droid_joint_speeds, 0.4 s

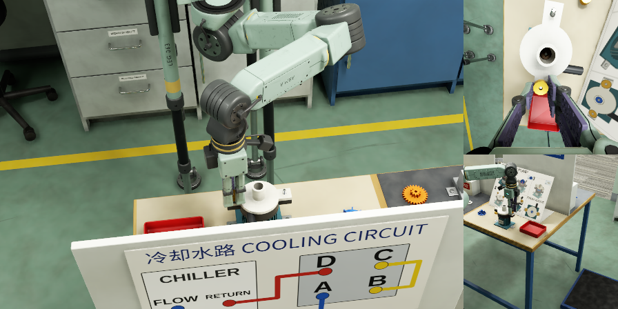R joints -49 112 79 101 66 95 -150, 696 -55 121, 0 -1 -100, 100 8 0, 24. Torso joints 555. Camera 1504 -140 1115, -67 8 -73, 17 98 -5

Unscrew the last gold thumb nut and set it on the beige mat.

[0.00, 0.02, 0.02, 0.00, -0.01, -0.02, -0.15, 0.88, 0.001]
